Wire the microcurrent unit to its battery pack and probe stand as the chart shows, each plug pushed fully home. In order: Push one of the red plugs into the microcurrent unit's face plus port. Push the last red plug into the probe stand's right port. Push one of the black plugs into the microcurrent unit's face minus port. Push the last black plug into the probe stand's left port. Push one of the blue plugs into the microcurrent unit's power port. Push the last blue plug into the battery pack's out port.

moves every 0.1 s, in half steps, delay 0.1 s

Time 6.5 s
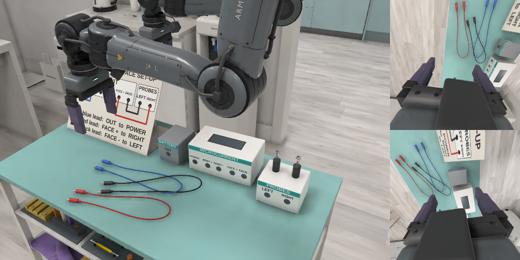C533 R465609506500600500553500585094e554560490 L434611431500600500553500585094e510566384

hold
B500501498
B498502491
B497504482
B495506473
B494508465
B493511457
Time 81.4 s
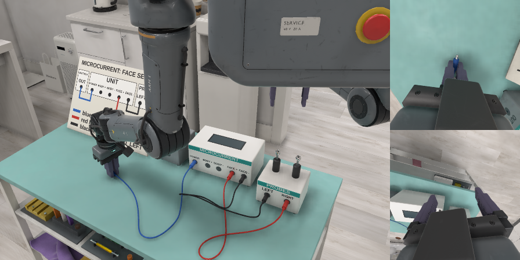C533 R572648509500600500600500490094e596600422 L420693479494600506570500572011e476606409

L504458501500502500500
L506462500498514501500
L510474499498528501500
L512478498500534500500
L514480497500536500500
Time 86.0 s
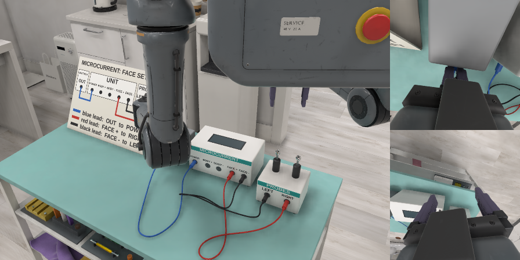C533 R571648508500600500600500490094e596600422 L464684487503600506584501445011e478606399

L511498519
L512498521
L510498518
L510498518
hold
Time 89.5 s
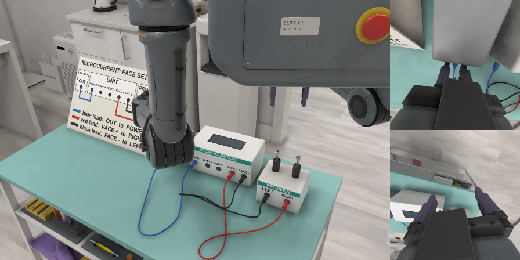C533 R572648509500600500599500490094e596600422 L463679486504600508584501445026e482606398

L428452496
L420460497
L427464496
L437466497
L448472497
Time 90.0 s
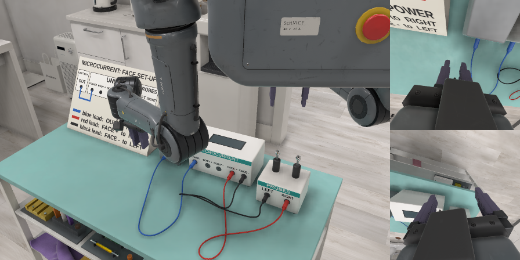C533 R571648509500600500600500490094e596600422 L443666485504600508584501445026e487606409

L459478498
L476488498
L494496500
hold
hold
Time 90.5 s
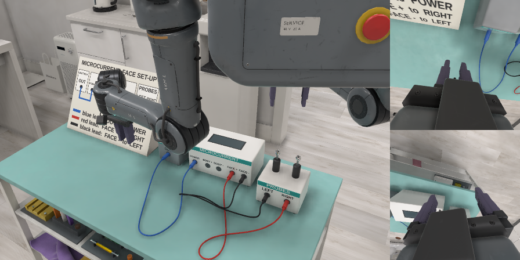C533 R572648509500600500599500490094e596600422 L436662484504600508584501445026e487606412

hold
hold
hold
hold
hold
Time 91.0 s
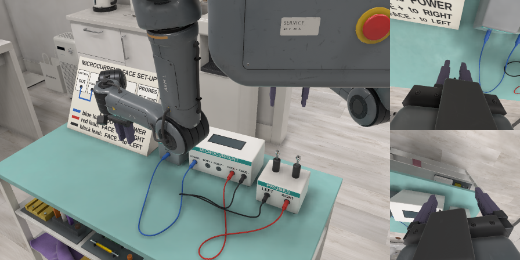C533 R572648509500600500599500490094e596600422 L436662484504600508584501445026e486606412

hold
hold
hold
hold
hold
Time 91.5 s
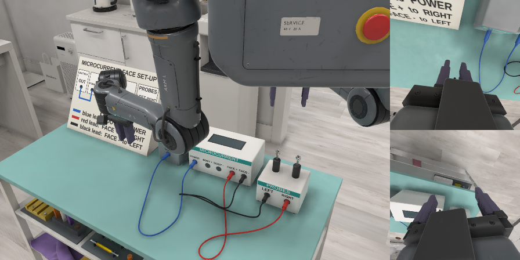C533 R572648509500600500599500490094e596600422 L436662484504600508584501445026e486606412

done
